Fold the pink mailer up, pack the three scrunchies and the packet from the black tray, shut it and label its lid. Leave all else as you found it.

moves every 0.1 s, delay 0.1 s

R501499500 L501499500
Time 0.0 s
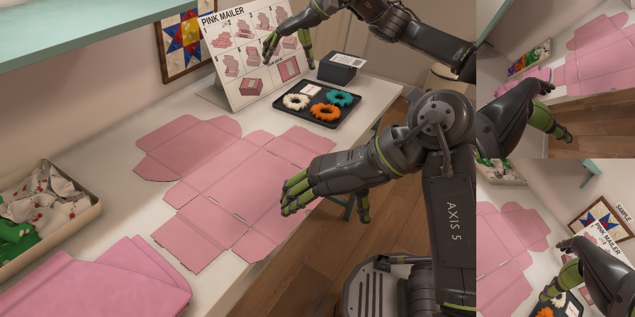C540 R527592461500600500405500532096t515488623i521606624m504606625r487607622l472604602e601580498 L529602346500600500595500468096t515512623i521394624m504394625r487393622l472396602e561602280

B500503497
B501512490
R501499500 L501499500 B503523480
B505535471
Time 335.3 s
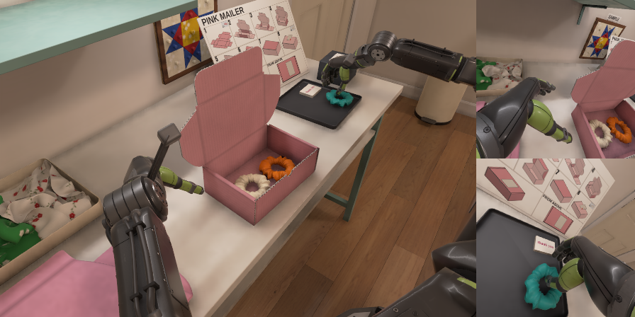C540 R574638512492599512445486582042t515519624i521575625m504575625r487576621l472577609e656598446 L464612375545567560580500440096t515512623i521396625m504394625r487394622l472396602e492577261

R501510499
R501505499
hold
Rt500506500i500494500m500494500r500494500l500493500
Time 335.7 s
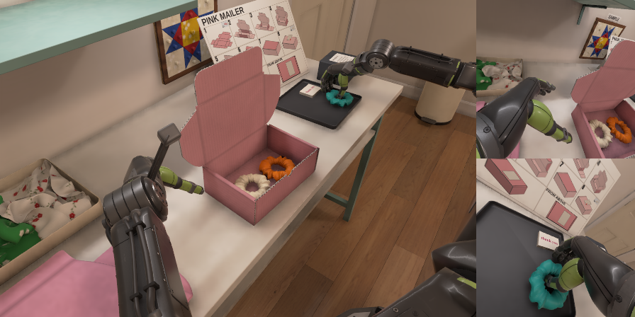C540 R574643512492599512445486582042t515519624i521575625m504575625r487576621l472577609e656600446 L464612375545567560580500440096t515512623i521396625m504394625r487394622l472396602e491577261

Rt500511500i500488500m500488500r500488500l500487500
Rt500511500i500488500m500488500r500488500l500487500
Rt500510500i500488500m500488500r501488500l500489500
Rt500509500i500494500m500494500r501495500l500495500
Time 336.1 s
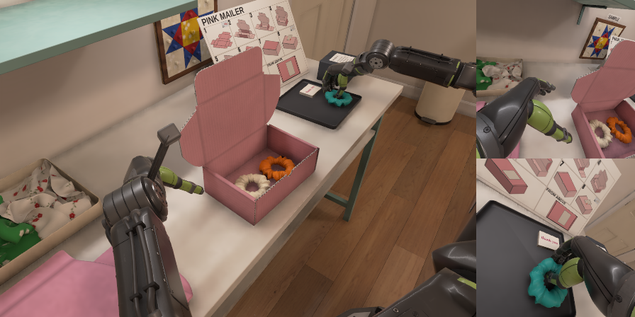C540 R574643512492599512445486582024t515527624i521565626m504565626r487566621l472566609e656600446 L464612375545567560580500440096t515512623i521396625m504394625r487394622l472396602e491577261

Rt500504500i500495500m500494500r500495500l500497500
Rt500506499
Rt500504499i500496499m500497499r500493500l500494500
Rt500510498i499494498m500496498r500493500l501494500
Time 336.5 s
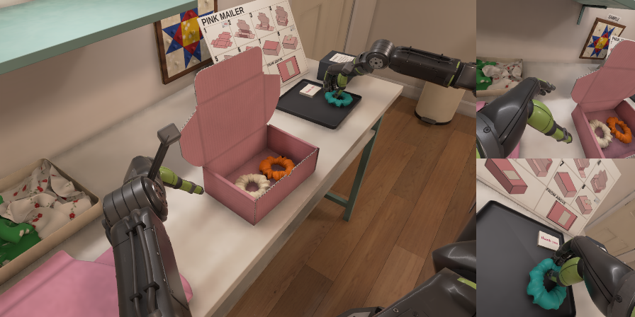C540 R574643512492599512445486582014t515531625i521560626m504559627r487558622l472560609e656600446 L464612375545566560580500440096t515512623i521396625m504394625r487394622l472396602e491577261

Rt501514496i499492497m501495497
Ri499492498
R500499499l500499500
Rm500497499
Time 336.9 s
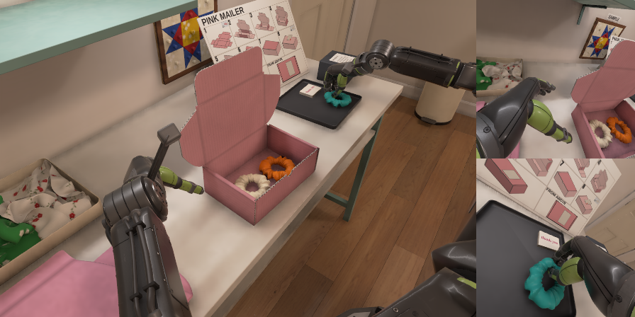C540 R574643512492599512445486582007t516536624i521557626m504557625r487552622l473554609e656600446 L464612375545567560580500440096t515512623i521396625m504394625r487394622l472396602e491577261

hold
R500499499t499508498i500494498l500499500
Rt499507498r500499500
Rt499506498i500495498
Rt499505499
Ri500496499m500498500
Rt500505499
Rr500499500
Rt499505499r500498500l500499500
Rt499504499i500496499
Ri500497499
Rt499503499
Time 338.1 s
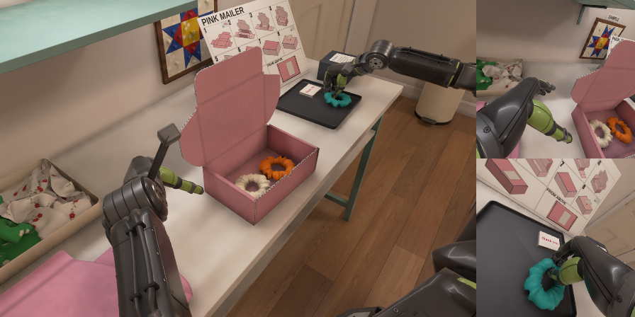C540 R574643512492599512445486582008t516534625i521557626m504557626r487550622l472552609e656600446 L464612375545567560580500440096t515512623i521396625m504394625r487394622l472396602e491577261

hold
hold
hold
hold
hold
hold
hold
Rt499503499
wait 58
R501498499
R501493499
R501487498
R500480497
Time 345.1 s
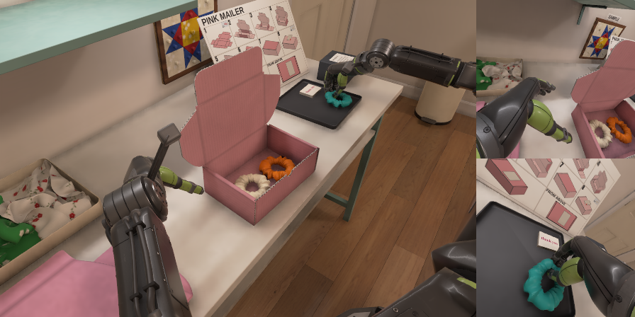C540 R574642512492599511445486582010t515532625i521557626m504557626r487550622l472552609e656600446 L464612375545567560580500440096t515512623i521396625m504394625r487394622l472396602e491577261

R499476495500500500500
R498474493
R496475490500499500500
R490476480500497500500
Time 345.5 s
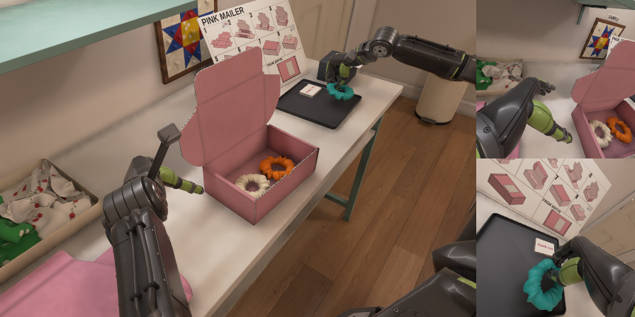C540 R573632510492599512445486582010t515531625i521557626m504557626r487550622l472552609e657597447 L464612375545567560580500440096t515512623i521396625m504394625r487394622l472396602e491577261

R485477470500497500500
R480477462500497500500
R476478456500497500500
R475481454500497500500
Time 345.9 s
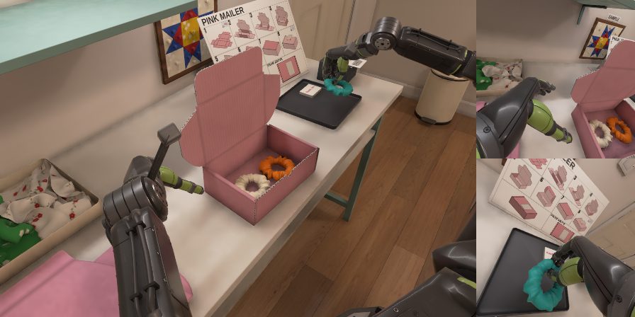C540 R566622496491599512441486580010t515531625i521557626m504557626r487550622l472552609e656596448 L464612375545567560580500440096t515512623i521396625m504394625r487394622l472396602e491577261

R475484454499497500500
R476488456499497500500e478505502
R477491457500497500500
R478494458500497500500
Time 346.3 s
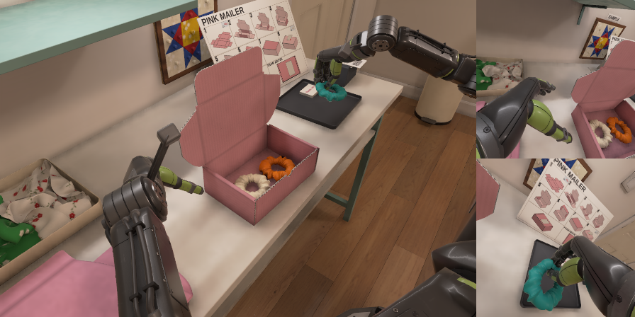C540 R555616477491599511438486577010t515531625i521557626m504557626r487550622l472552609e648598448 L464612375545567560580500440096t515512623i521396625m504394625r487394622l472396602e491577261

R478496458500497500500
R477495458500497500500
R476495459500496500500
R476496460500496501500
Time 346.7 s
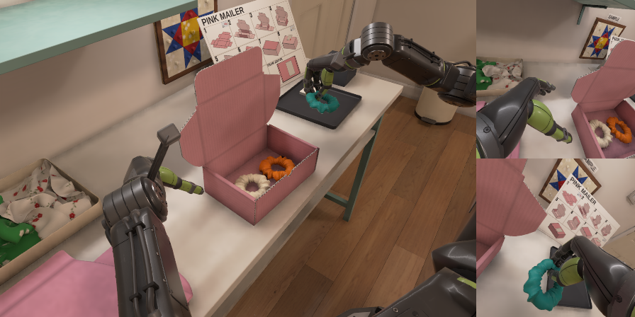C540 R546615461490599511435485575010t515531625i521557626m504557626r487550622l472552609e636602448 L464612375545566560580500440096t515512623i521396625m504394625r487394622l472396602e492577261

R477498460500497501500
R477498460500497500500
R476498460500496500500e464503491
R473498462
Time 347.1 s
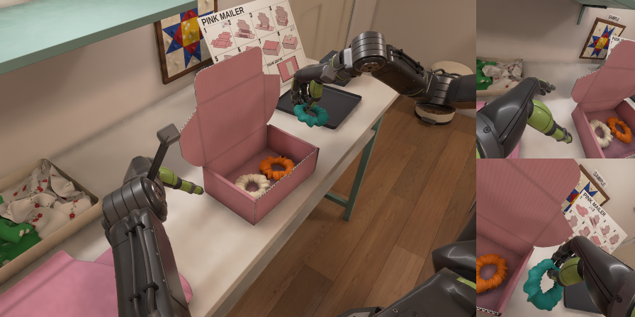C540 R535614444489599511432485571010t515531625i521557626m504557626r487550622l472552609e621606444 L464612375545566560580500440096t515512623i521396625m504394625r487394622l472396602e492577261

R472499463501498501500
R469500464
R468500466500499501500
R468501469500498501500e464496481
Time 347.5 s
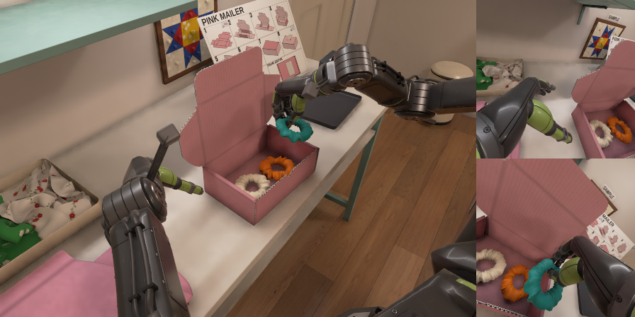C540 R520614426488599512429483569010t515531625i521557626m504557626r487550622l472552609e604607438 L464612375545566560580500440096t515512623i521396625m504394625r487394622l472396602e491577261

R469502472e469489487
R472505475e473487489
R475508477500499501500
R477515481
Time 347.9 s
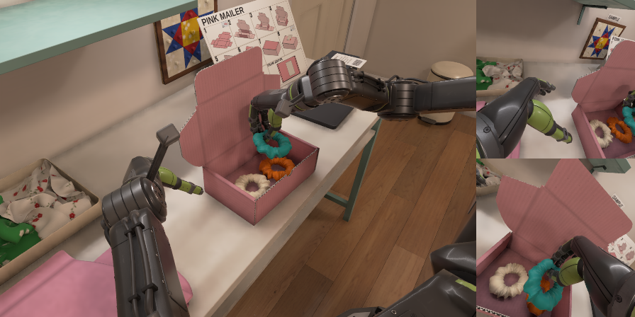C540 R506616414488599512428483568010t515531625i521557626m504557626r487550622l472552609e590603432 L464612375545566560580500440096t515512623i521396625m504394625r487394622l472396602e491577261

R481522484
R488525490
R495523496
R499523500e504507498
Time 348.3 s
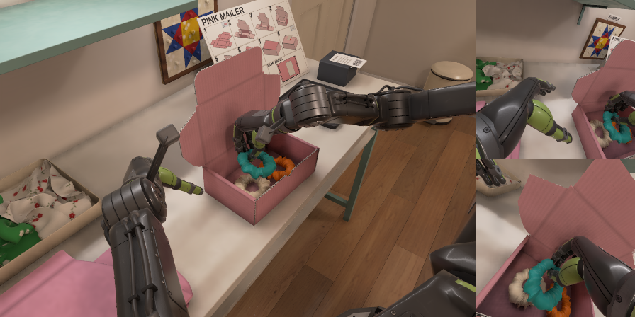C540 R499624408487599512428483567010t515531625i521557626m504557626r487550622l472552609e585606425 L464612375545566560580500440096t515512623i521396625m504394625r487394622l472396602e491577261

R500523500500500500500
R501519500
R502514499
R502508500t500501500i500501500m500502500r500505500l499505501
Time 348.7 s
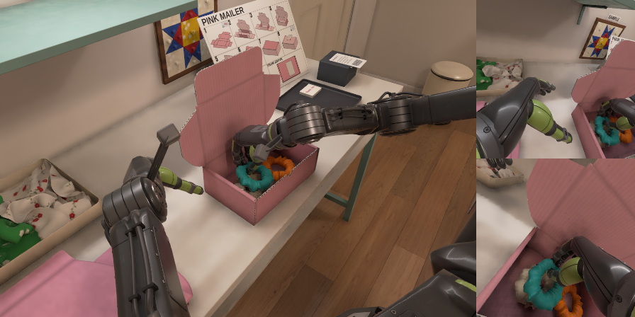C540 R498635408487599512428483567010t515531625i521557626m504557626r487550622l472552609e587609424 L464612375545566560580500440096t515512623i521396625m504394625r487394622l472396602e491577261

Rt500496500i500508500m500509500r500510500l499513501
Rt500493499i500512499m500511499r500522501l500516500
Rt499493499i500511499m500511499r500516500l501511500
Rt499495499l500509499
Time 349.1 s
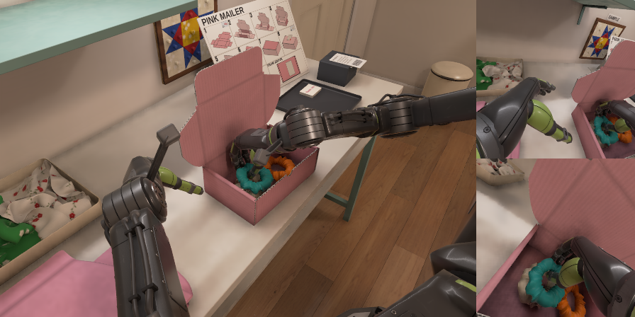C540 R498636408487599512428483567022t516527625i521564626m504565626r487561622l472563610e588610424 L464612375545566560580500440096t515512623i521396625m504394625r487394622l472396602e491577261

Rt500498500i500502500m500503500l500506500
hold
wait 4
R502498501
hold
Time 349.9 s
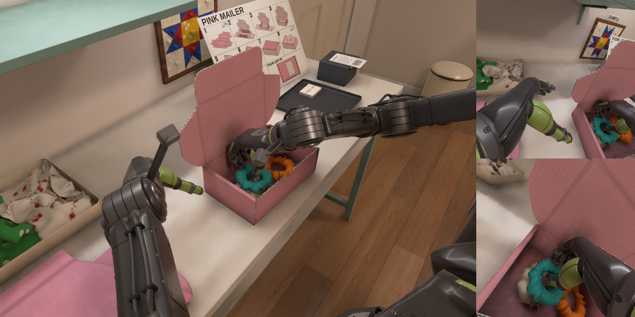C540 R498636408487599512428483567033t515523624i521570625m504571625r487571622l472573610e588610424 L464612375545566560580500440096t515512623i521396625m504394625r487394622l472396602e491577261

hold
hold
hold
R501490500
R502481499i500501500r500501500
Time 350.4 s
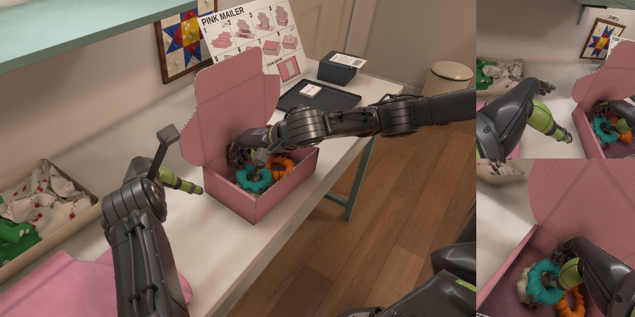C540 R499636408488599512428483567033t515523624i521570625m504571625r487571622l472573610e588610424 L464612375545566560580500440096t515512623i521396625m504394625r487394622l472396602e491577261

R505473499
R507470499t500499500m500501500l500501500
R509475500i500501500
R512483501t500498500i500501500m500502500r501501499l500502500e501493507
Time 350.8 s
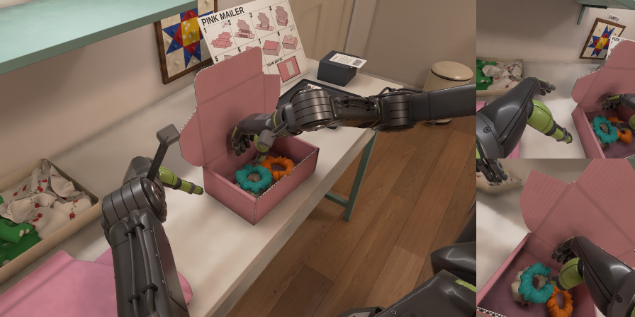C540 R500624408487598512428483567034t515523624i521571625m504571625r487572622l472574610e586607425 L464612375545566560580500440096t515512623i521396625m504394625r487394622l472396602e491577261

R519490508m500501500
R526493515499500499500i500502500m500501500r500502500
R533494524t500499500
R537494530t500498500m500502500r500502500l501502500
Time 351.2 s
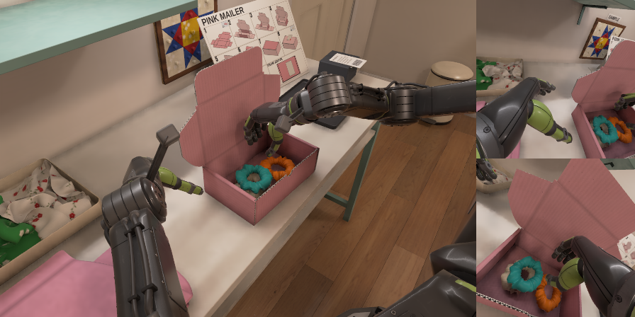C540 R507621411488599511428483567036t515521624i521572625m504573625r488573621l472575610e590606430 L464612375545566560580500440096t515512623i521396625m504394625r487394622l472396602e491577261

R540494535500500499500e539498525
R539496536499500499500t500498500i500501500r500502500
R537497537499500499500m500501500r500501500
R534497538499500499500t500498500i500502500m500502500r500502500l500502499
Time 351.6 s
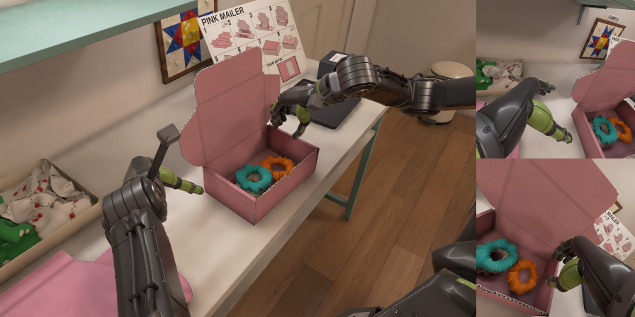C540 R526619427488599510428485567040t515519624i521574625m504574625r488575622l473577610e608606440 L464612375545566560580500440096t515512623i521396625m504394625r487394622l472396602e491577261

R529498538499500499500e540490516
R524499537t500498500i500503500m500502500r500502500l500503500
R521500538499499499500
R520501540499498498500t500497500i500503500m500502500r500502500l500502500
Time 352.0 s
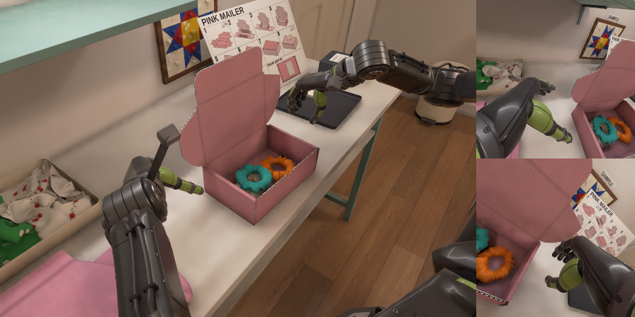C540 R537618443490599509427486567044t515517624i521577625m504577625r488577621l473580609e626603447 L464612375545566560580500440096t515512623i521396625m504394625r487394622l472396602e492577261

R519501540m500502500r500502500
R517501540499498499500t500497500i500502500m500503500r500503500l500502500
R517501540
R516502541499498499500t500497500i500503500m500503500r500503500l500503500
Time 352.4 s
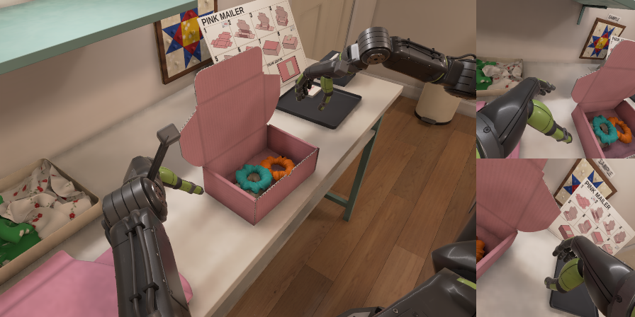C540 R545619461492599507425489565050t515514624i521579625m504580625r488580621l473582609e639598450 L464612375545566560580500440096t515512623i521396625m504394625r487394622l472396602e492577261

R515502541
R514501540500499499500m500502500r500502500l500502500
R513501539500499499500
R511502538499499499500t501498500i500501500m500501500r500502500l500501500
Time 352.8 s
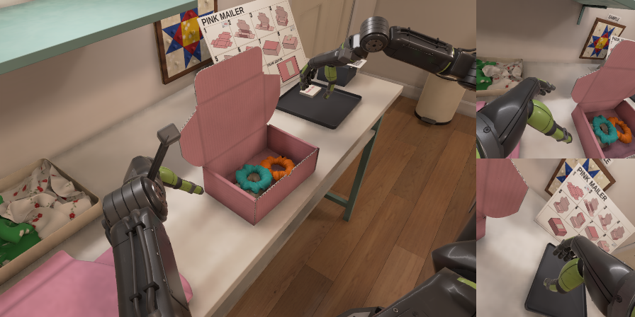C540 R551620478494600506423491563055t514512624i521582625m504582625r488582621l473585609e646594450 L464612375545566560580500440096t515512623i521396625m504394625r487394622l472396602e491577261

R510505539499499500500r500501500e502493503
R509507542499499500500i499502500m500501500r500501500l500501500
R507508544500499499500t500499500m500501500r500501500l500501500
R505510543500499499500t500499500i500502500m500502500l500501500
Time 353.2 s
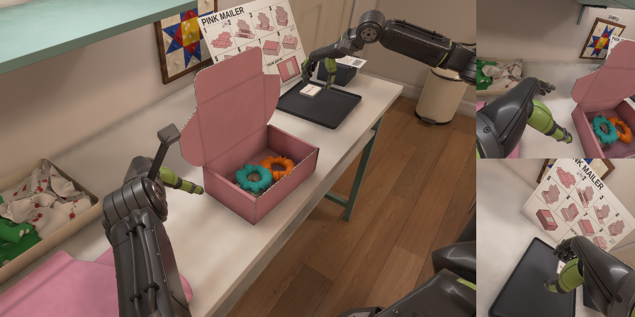C540 R555623496495600503422494562058t515510624i521583625m504583625r488584621l472586609e647592452 L464612375545566560580500440096t515512623i521396625m504394625r487394622l472396602e491577261

R505512541500499499500r500501500l500501500
R505513537500500499500t500498500r500502500l500501500
R503514532500500499500i500501500m500501500l500501500
R501514527500499499500m500501500l500501500
